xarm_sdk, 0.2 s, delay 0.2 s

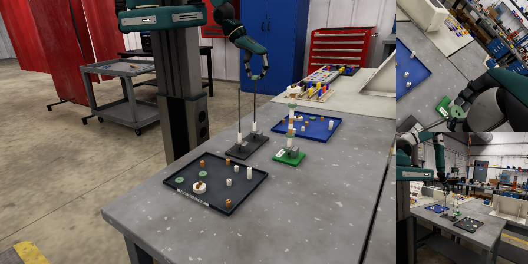R 20 491 265, 1 0 -100, -6 100 0, 21, tips 15 28 124, 21 64 126, 4 64 126. Base. Camera 854 904 473, -69 -59 -42, -62 78 -8
arm.set_servo_cartesian([19.9, 490.8, 265.4, 179.8, 0.3, -176.6])
arm.set_gripper_position(190)
arm.move_thumb(14.9, 27.9, 124.1)
arm.move_index(21.0, 64.5, 125.5)
arm.move_middle(4.5, 64.3, 125.5)
base.move(0.0, 0.0, 0.0)

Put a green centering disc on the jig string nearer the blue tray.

arm.set_servo_cartesian([20.0, 490.6, 263.0, 179.8, 0.2, -176.6])
arm.set_gripper_position(57)
arm.move_thumb(15.9, 35.2, 122.4)
arm.move_index(21.3, 59.9, 124.0)
arm.move_middle(3.9, 62.3, 124.5)
